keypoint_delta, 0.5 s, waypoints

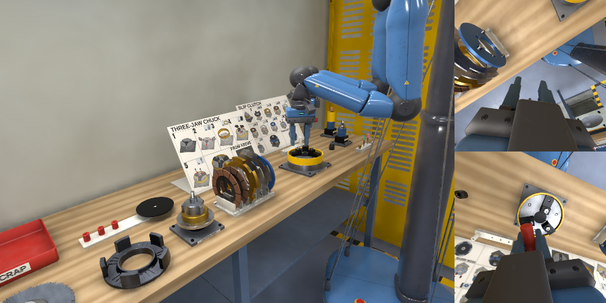R 354 332 1278, 0 100 0, -31 0 -95, 22. L 239 315 974, -1 100 0, 100 1 -5, 38. Base. Camera 533, -2 33 95, 100 7 0

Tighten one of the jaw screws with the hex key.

R490509500494500479508500521 L500500500 B500500500
